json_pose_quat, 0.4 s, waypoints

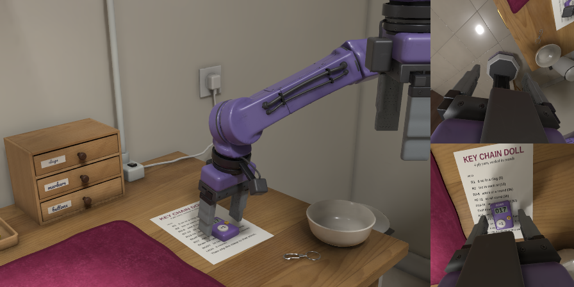R 694 -164 30, 14 -15 -98, -72 -69 0, 68. L 470 90 289, 0 0 -100, 0 -100 0, 94. Camera 669 645 478, 4 -94 -34, -100 -4 -1
{"right": {"position": [0.694, -0.164, 0.030], "rotation": [0.040, 0.915, -0.391, 0.094], "gripper": 0.068}, "left": {"position": [0.470, 0.090, 0.289], "rotation": [0.000, -1.000, -0.001, 0.000], "gripper": 0.094}}

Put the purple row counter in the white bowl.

{"right": {"position": [0.696, -0.165, 0.023], "gripper": 0.037}, "left": {"position": [0.469, 0.090, 0.289]}}
